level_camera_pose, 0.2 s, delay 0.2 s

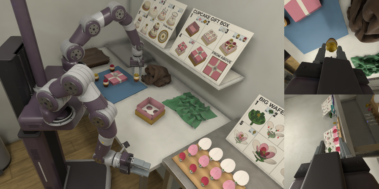R 65 863 544, 95 0 -32, 0 100 0, 47. L 4 841 1278, 1 100 1, 100 -1 6, 38. Base. Camera 983, 3 62 78, 100 -5 0
R516716386595500468500600500047 L501710570501600501600499506038 B500500500

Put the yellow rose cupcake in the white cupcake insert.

L510707550500600500600500506035
